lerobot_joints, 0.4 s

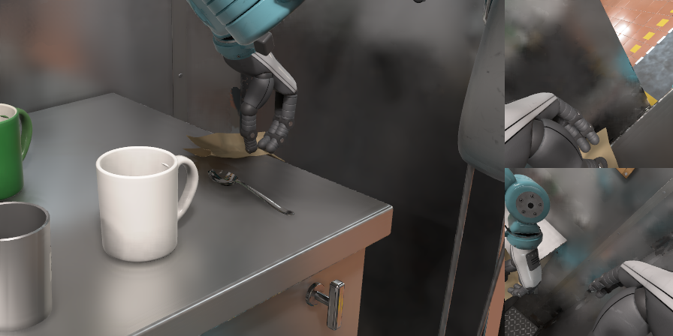R joints 20 -5 -27 130 -14 -114 18, 398 -97 216, 0 0 -100, 100 0 0, 96, tips 15 -12 123, 21 106 124, 4 106 125. L joints 53 9 -66 57 68 -66 -54, 474 37 9, 0 22 -97, 0 97 22, 18, tips 16 -31 123, 21 -63 124, 4 -64 125. Torso joints 466. Camera -209 740 400, 65 -65 -40, -70 -71 2
{"right_j1.pos": 19.9, "right_j2.pos": -4.9, "right_j3.pos": -26.8, "right_j4.pos": 130.3, "right_j5.pos": -14.0, "right_j6.pos": -114.5, "right_j7.pos": 18.4, "right_grip.pos": 100, "right_thumb_x.pos": 15.0, "right_thumb_y.pos": -12.0, "right_thumb_z.pos": 123.1, "right_index_x.pos": 21.2, "right_index_y.pos": 105.6, "right_index_z.pos": 124.3, "right_middle_x.pos": 4.0, "right_middle_y.pos": 106.3, "right_middle_z.pos": 125.3, "left_j1.pos": 52.7, "left_j2.pos": 9.0, "left_j3.pos": -65.6, "left_j4.pos": 56.5, "left_j5.pos": 68.4, "left_j6.pos": -65.9, "left_j7.pos": -53.5, "left_grip.pos": 18, "left_thumb_x.pos": 15.5, "left_thumb_y.pos": -30.7, "left_thumb_z.pos": 123.2, "left_index_x.pos": 21.3, "left_index_y.pos": -62.7, "left_index_z.pos": 124.1, "left_middle_x.pos": 4.0, "left_middle_y.pos": -64.0, "left_middle_z.pos": 124.5, "t1.pos": 465.6}

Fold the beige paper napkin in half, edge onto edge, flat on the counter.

{"right_j1.pos": 20.0, "right_j2.pos": -5.0, "right_j3.pos": -26.7, "right_j4.pos": 130.2, "right_j5.pos": -14.0, "right_j6.pos": -114.4, "right_j7.pos": 18.3, "right_grip.pos": 100, "right_thumb_x.pos": 15.0, "right_thumb_y.pos": -12.0, "right_thumb_z.pos": 123.1, "right_index_x.pos": 21.2, "right_index_y.pos": 105.6, "right_index_z.pos": 124.3, "right_middle_x.pos": 4.0, "right_middle_y.pos": 106.3, "right_middle_z.pos": 125.3, "left_j1.pos": 58.9, "left_j2.pos": -2.3, "left_j3.pos": -76.7, "left_j4.pos": 42.7, "left_j5.pos": 62.0, "left_j6.pos": -71.0, "left_j7.pos": -46.0, "left_grip.pos": 15, "left_thumb_x.pos": 15.6, "left_thumb_y.pos": -32.2, "left_thumb_z.pos": 123.7, "left_index_x.pos": 21.3, "left_index_y.pos": -62.0, "left_index_z.pos": 125.0, "left_middle_x.pos": 4.0, "left_middle_y.pos": -62.0, "left_middle_z.pos": 124.5, "t1.pos": 465.3}
